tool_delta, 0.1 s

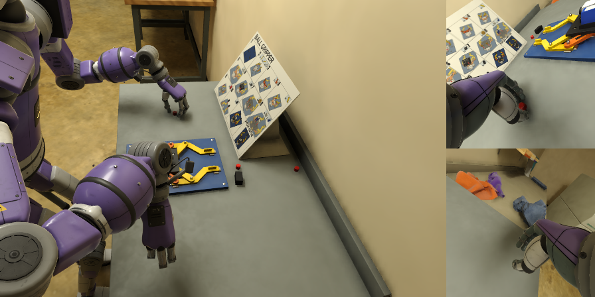R -68 646 316, 0 100 0, 22 0 -98, 28, tips 15 25 124, 24 68 125, 6 69 125, -10 40 66. L -118 719 912, 0 100 0, -95 0 30, 27, tips 15 -26 125, 23 -68 126, 6 -68 125, -10 -40 66. Base. Camera 1575, 7 70 71, 100 -10 0

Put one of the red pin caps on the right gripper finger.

R500500500t500500500i500499500m500500500r500500500 L500500500500500500501t500500500i500500500m500500500r500500500
